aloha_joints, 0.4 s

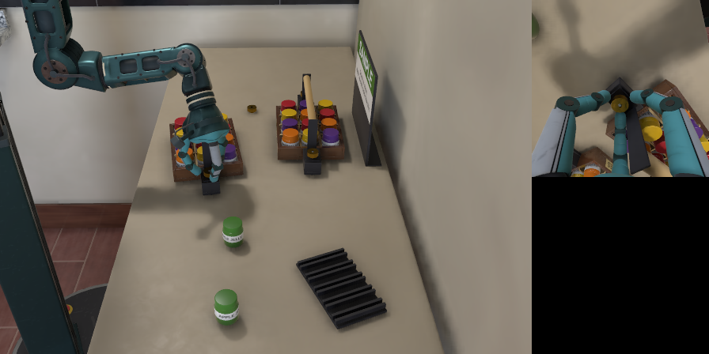R joints 22 -8 105 -37 -80 -113, 313 -165 898, 0 0 -100, -4 100 0, 34, tips 0 -26 153, 22 13 152, -21 12 152. Torso joints 843. Base. Camera -4 -1166 1632, 34 74 -59, 91 -42 -1
[0.386, -0.142, 1.825, -0.640, -1.395, -1.974, 0.23, 0.000, -0.026, 0.153, 0.022, 0.013, 0.152, -0.021, 0.012, 0.152, 0.843, 0.000, 0.000, 0.000]

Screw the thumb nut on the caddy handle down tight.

[0.385, -0.143, 1.826, -0.641, -1.395, -1.970, 0.18, 0.000, -0.020, 0.153, 0.019, 0.011, 0.153, -0.019, 0.011, 0.153, 0.843, 0.000, 0.000, 0.000]
